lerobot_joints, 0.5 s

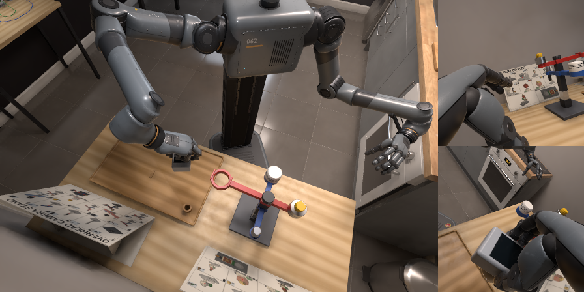R joints 29 110 -28 114 142 -70 -69, 434 -345 332, -3 -3 -100, 11 99 -3, 50, tips 18 13 124, 26 79 125, 6 79 124, -14 43 56. L joints 6 19 39 95 94 -96 -43, 494 353 208, 15 -73 -67, -68 41 -60, 96, tips 17 13 122, 29 -106 123, 6 -107 125, -18 -107 121. Torso joints 745. Base. Camera 795 -291 976, -50 9 -86, 16 99 1
{"right_j1.pos": 29.3, "right_j2.pos": 110.3, "right_j3.pos": -27.7, "right_j4.pos": 113.8, "right_j5.pos": 142.4, "right_j6.pos": -70.3, "right_j7.pos": -69.2, "right_grip.pos": 52, "right_thumb_x.pos": 17.6, "right_thumb_y.pos": 12.7, "right_thumb_z.pos": 123.7, "right_index_x.pos": 26.5, "right_index_y.pos": 79.3, "right_index_z.pos": 124.9, "right_middle_x.pos": 5.6, "right_middle_y.pos": 78.9, "right_middle_z.pos": 124.4, "right_ring_x.pos": -13.6, "right_ring_y.pos": 43.0, "right_ring_z.pos": 56.2, "left_j1.pos": 6.4, "left_j2.pos": 19.1, "left_j3.pos": 38.6, "left_j4.pos": 95.1, "left_j5.pos": 93.7, "left_j6.pos": -96.0, "left_j7.pos": -42.6, "left_grip.pos": 100, "left_thumb_x.pos": 16.9, "left_thumb_y.pos": 12.7, "left_thumb_z.pos": 121.9, "left_index_x.pos": 29.1, "left_index_y.pos": -106.0, "left_index_z.pos": 123.5, "left_middle_x.pos": 5.6, "left_middle_y.pos": -106.9, "left_middle_z.pos": 124.6, "left_ring_x.pos": -18.0, "left_ring_y.pos": -107.0, "left_ring_z.pos": 121.0, "t1.pos": 744.7, "forward.pos": 0.0, "left.pos": 0.0, "turn_left.pos": 0.0}

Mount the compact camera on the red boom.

{"right_j1.pos": 43.1, "right_j2.pos": 96.4, "right_j3.pos": -29.6, "right_j4.pos": 120.3, "right_j5.pos": 119.9, "right_j6.pos": -63.6, "right_j7.pos": -26.0, "right_grip.pos": 37, "right_thumb_x.pos": 20.2, "right_thumb_y.pos": 43.2, "right_thumb_z.pos": 117.6, "right_index_x.pos": 25.6, "right_index_y.pos": 63.8, "right_index_z.pos": 122.6, "right_middle_x.pos": 5.6, "right_middle_y.pos": 63.9, "right_middle_z.pos": 120.4, "right_ring_x.pos": -13.5, "right_ring_y.pos": 43.1, "right_ring_z.pos": 56.3, "left_j1.pos": 6.4, "left_j2.pos": 19.1, "left_j3.pos": 38.7, "left_j4.pos": 95.2, "left_j5.pos": 93.7, "left_j6.pos": -96.1, "left_j7.pos": -42.6, "left_grip.pos": 100, "left_thumb_x.pos": 16.8, "left_thumb_y.pos": 12.7, "left_thumb_z.pos": 122.0, "left_index_x.pos": 29.1, "left_index_y.pos": -106.0, "left_index_z.pos": 123.5, "left_middle_x.pos": 5.6, "left_middle_y.pos": -106.9, "left_middle_z.pos": 124.6, "left_ring_x.pos": -18.0, "left_ring_y.pos": -107.0, "left_ring_z.pos": 121.0, "t1.pos": 744.2, "forward.pos": 0.0, "left.pos": 0.0, "turn_left.pos": 0.0}
